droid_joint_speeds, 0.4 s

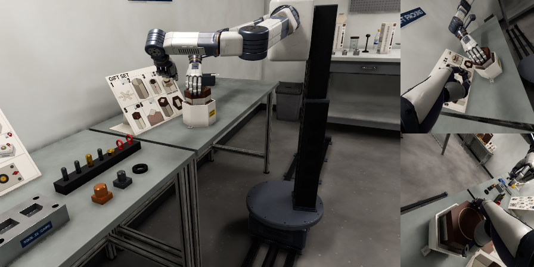R joints 75 5 -90 81 -88 52 151, 458 176 977, 0 1 -100, -16 99 1, 96, tips -4 -6 120, 24 120 114, 4 121 115, -13 128 107, -30 122 86. L joints 59 73 -55 74 -53 86 97, 503 441 1072, 3 -17 -99, -17 97 -17, 0, tips 33 -78 94, 29 -109 121, 5 -40 64, -10 -38 59, -22 -37 55. Torso joints 786. Base. Camera 114 1514 1327, 23 -89 -39, -97 -23 -5

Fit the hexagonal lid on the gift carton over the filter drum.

[-0.02, 0.02, -0.02, 0.04, -0.06, -0.06, 0.01, 0.00, 0.000, 0.000, 0.000, 0.000, 0.000, 0.000, 0.000, 0.000, 0.000, 0.000, 0.000, 0.000, 0.000, 0.000, 0.000, 0.00, 0.00, 0.00, 0.00, 0.00, 0.00, 0.00, 1.00, 0.000, 0.000, 0.000, 0.000, 0.000, 0.000, 0.000, 0.000, 0.000, 0.000, 0.000, 0.000, 0.000, 0.000, 0.000, 0.000, 0.000, 0.000, 0.000]
